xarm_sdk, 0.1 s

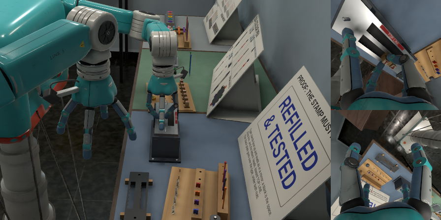R 340 -319 251, 0 0 -100, 0 100 0, 126, tips 0 -73 123, 72 0 123, 0 72 123, -72 0 123. L 445 23 105, 3 -7 -100, 100 8 2, 12, tips 0 12 123, 84 0 118, 0 -13 124, -84 0 118. Base. Camera 516 -965 678, -5 87 -49, 100 9 5
right.set_servo_cartesian([340.5, -319.2, 251.4, 180.0, -0.1, -180.0])
right.set_gripper_position(850)
right.move_thumb(0.0, -72.6, 123.2)
right.move_index(72.4, 0.0, 123.3)
right.move_middle(0.0, 72.4, 123.3)
right.move_ring(-72.4, 0.0, 123.3)
left.set_servo_cartesian([445.0, 22.8, 105.3, 178.8, 4.0, 94.7])
left.set_gripper_position(80)
left.move_thumb(0.0, 12.2, 123.4)
left.move_index(84.1, 0.0, 118.1)
left.move_middle(0.0, -13.0, 123.6)
left.move_ring(-84.2, 0.0, 118.1)
base.move(0.0, 0.0, 0.0)

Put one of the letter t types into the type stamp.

right.set_servo_cartesian([340.3, -319.1, 251.4, 180.0, -0.1, -180.0])
left.set_servo_cartesian([444.6, 23.4, 108.5, 178.6, 3.9, 94.7])
left.set_gripper_position(101)
left.move_thumb(0.0, 13.7, 123.4)
left.move_index(85.1, 0.0, 117.1)
left.move_middle(0.0, -14.7, 123.6)
left.move_ring(-85.2, 0.0, 117.1)
base.move(0.1, 0.0, 0.0)
